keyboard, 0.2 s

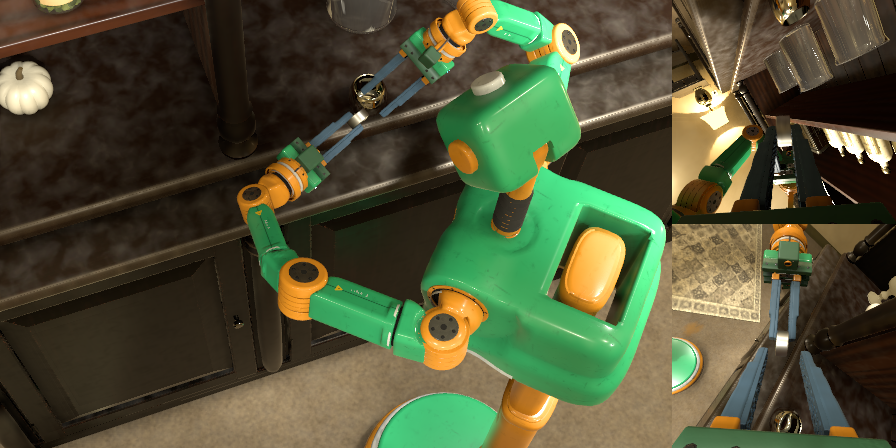R 101 1485 1043, -65 73 -22, -65 -38 66, 38. L 56 1526 1017, 68 7 73, -66 -37 65, 16. Camera 1744, 2 88 48, 100 -2 0

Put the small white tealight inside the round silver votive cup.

R> s1 L> s1 x5
